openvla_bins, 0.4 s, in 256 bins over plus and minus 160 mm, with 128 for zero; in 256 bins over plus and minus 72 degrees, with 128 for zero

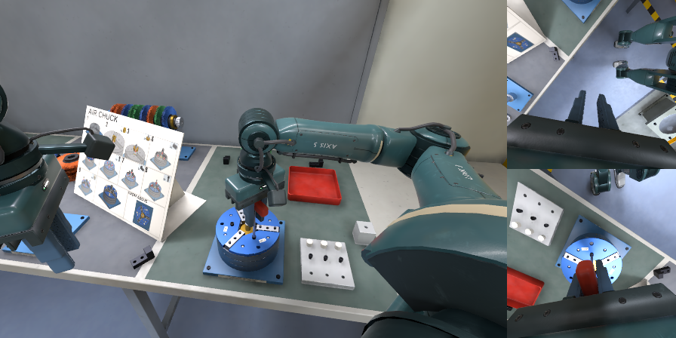R 3 106 503, -2 80 60, -81 34 -48, 17. L -248 110 304, 0 82 57, 37 53 -76, 22. Base. Head -37 34. Camera 522, 0 -82 -57

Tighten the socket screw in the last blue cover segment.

126 128 128 128 196 175 1 128 128 128 128 128 128 51 128 128 128 128 128
